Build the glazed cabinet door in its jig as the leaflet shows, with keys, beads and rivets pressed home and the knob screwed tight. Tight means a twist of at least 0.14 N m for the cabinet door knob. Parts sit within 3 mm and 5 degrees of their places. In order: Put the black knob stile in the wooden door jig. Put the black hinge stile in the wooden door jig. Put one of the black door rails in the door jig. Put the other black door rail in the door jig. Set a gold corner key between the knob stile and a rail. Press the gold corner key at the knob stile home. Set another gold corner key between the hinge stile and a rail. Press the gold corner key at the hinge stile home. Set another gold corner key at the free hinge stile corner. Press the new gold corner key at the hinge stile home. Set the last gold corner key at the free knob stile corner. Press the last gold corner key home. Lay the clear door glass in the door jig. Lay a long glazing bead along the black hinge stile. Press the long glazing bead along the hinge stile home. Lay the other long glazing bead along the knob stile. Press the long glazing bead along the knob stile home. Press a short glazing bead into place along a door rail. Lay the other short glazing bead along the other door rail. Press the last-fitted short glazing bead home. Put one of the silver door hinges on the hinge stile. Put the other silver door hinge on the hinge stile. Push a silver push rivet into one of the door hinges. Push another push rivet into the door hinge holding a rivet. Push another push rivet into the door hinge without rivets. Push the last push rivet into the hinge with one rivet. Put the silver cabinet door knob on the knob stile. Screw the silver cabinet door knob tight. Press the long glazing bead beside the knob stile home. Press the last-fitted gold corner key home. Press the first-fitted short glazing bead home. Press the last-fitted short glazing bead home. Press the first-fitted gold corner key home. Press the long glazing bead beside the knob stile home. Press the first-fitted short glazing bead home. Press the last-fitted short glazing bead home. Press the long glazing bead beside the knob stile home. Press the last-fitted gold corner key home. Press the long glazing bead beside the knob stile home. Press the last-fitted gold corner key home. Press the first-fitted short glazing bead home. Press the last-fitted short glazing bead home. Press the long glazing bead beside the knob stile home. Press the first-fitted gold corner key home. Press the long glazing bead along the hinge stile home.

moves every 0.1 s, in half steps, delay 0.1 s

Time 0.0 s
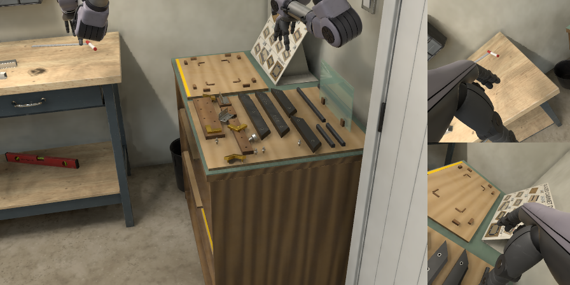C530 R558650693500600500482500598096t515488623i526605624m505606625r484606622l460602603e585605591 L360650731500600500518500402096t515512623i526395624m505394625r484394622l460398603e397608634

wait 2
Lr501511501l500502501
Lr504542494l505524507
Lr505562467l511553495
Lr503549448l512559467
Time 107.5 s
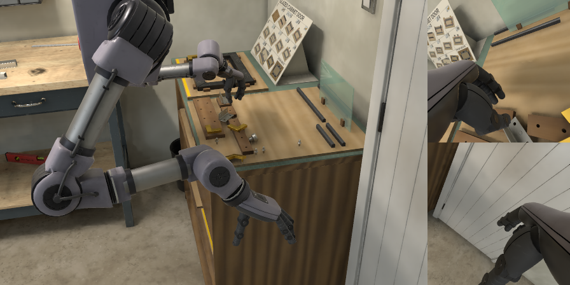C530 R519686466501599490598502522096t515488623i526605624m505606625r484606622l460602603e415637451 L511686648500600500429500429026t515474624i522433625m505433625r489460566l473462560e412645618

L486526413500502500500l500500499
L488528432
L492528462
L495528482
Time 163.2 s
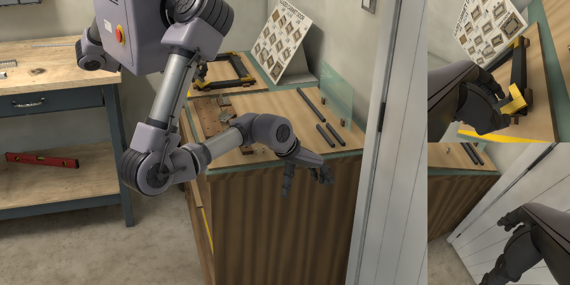C530 R550686514504600491584502554096t515488623i526605624m505606625r484606622l460602603e458636464 L476691715496593536423520440027t515474625i522433625m505432625r489460566l473463560e392635640

L500526504513502505500t500494500i500505500m500505500
L501520506i499505500m500505500
L499510506t500495500i499506500m500506500
Lt500495500i499506500m500506500
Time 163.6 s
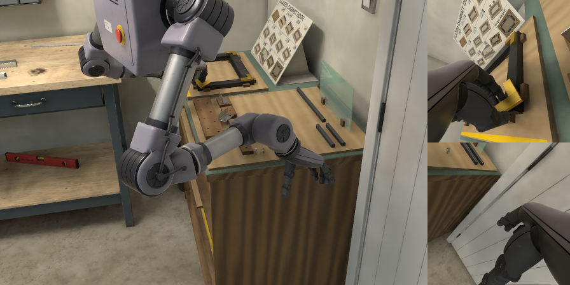C530 R550686514504600491584502554096t515488623i526605624m505606625r484606622l460602603e458636464 L475695716495590542421522442018t515469625i522437626m505436626r489460566l473463560e395639636

Lt500496499i500503499m500502499
Lt501487496i500506498m500505497r500500498l500500498
L498502500t502479492i499509496m500509495r500500497
Lt502478491i499511496m500511495r500500497l500500497
Lt502478492i499513496m500512495r500500497
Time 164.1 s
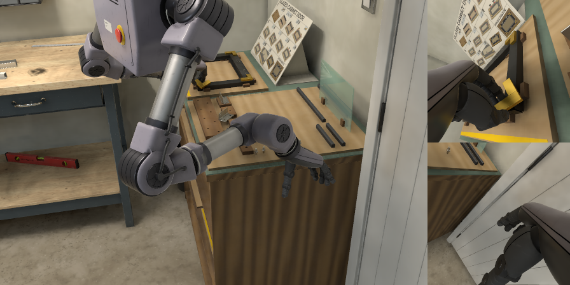C530 R550686514504600491584502554096t515488623i526605624m505606625r484606622l460602603e458636464 L475696717495590542421522442013t515466624i522438626m505438625r489460564l473463558e395639636

Li499513496r500500497l500500498
L500496500r500500497l500500498
L502480502500504500500r500500497l500500498
L508464503498510500500
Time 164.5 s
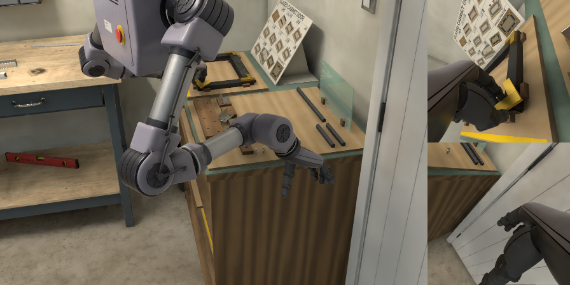C530 R550686514504600491584502554096t515488623i526605624m505606625r484606622l460602603e458636464 L475695717495591542421522442013t515466624i522439626m505439625r489460560l473462555e395639636

L519458508494520499500t503477491r500499497l500499498
L527464509490528499500
L527470511486532500500
L521476512482530502500r500499499l500499498
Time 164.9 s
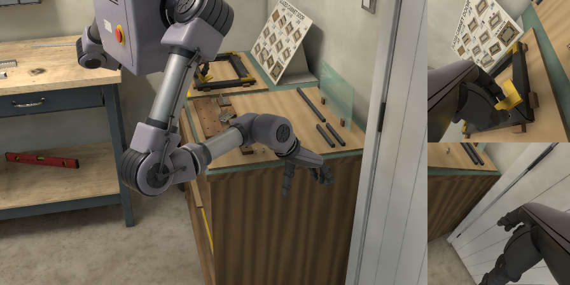C530 R550686514504600491584502554096t515488623i526605624m505606625r484606622l460602603e458636464 L479689718500592539415520452013t515466624i522439626m505439625r488459557l473462553e392633643

L512488515480528502500
L504498516476526505500
L492508519472524505500
L484516520471522507500
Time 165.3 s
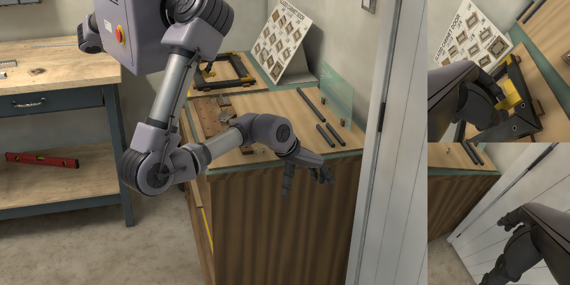C530 R550686514504600491584502554096t515488623i526605624m505606625r484606622l460602603e458636464 L482686720505596526406513468013t515466624i522439626m505439625r488458556l472461551e392624655

L478524521471518509500
L478526517471516509500
L483526512477510507500
L493522507486506504500
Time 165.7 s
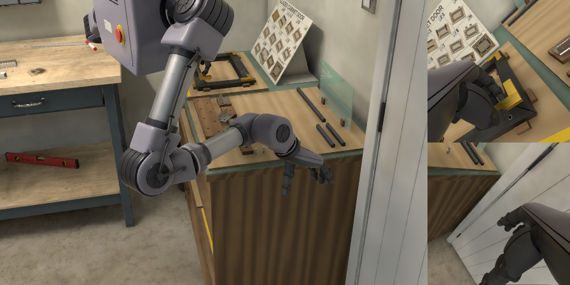C530 R550686514504600491584502554096t515488623i526605624m505606625r484606622l460602603e458636464 L478691723501600506402502480013t515466624i522439626m505439625r488458556l472461551e397620663

L496516500
hold
hold
hold
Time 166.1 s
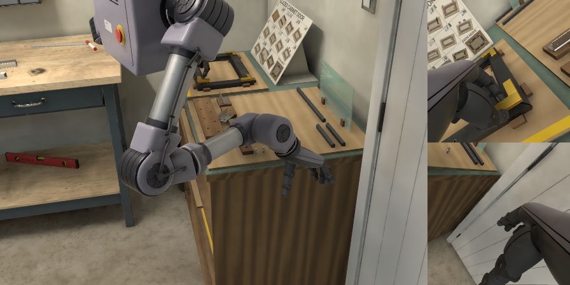C530 R550686514504600491584502554096t515488623i526605624m505606625r484606622l460602603e458636464 L476694724500600499402500482013t515466624i522439626m505439625r488458556l472461551e401621664

L502502504498502500500
L505506506494504501500
L504506504
L504506500498502500500
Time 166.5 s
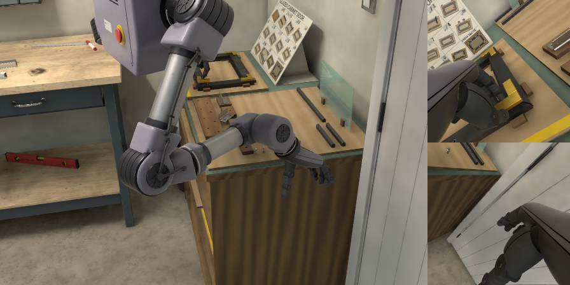C530 R550686514504600491584502554096t515488623i526605624m505606625r484606622l460602603e458636464 L477694724500600498401499484013t515466624i522439626m505439625r488458556l472461551e403622664

L500506498
L500508500
L500510502
L500512500
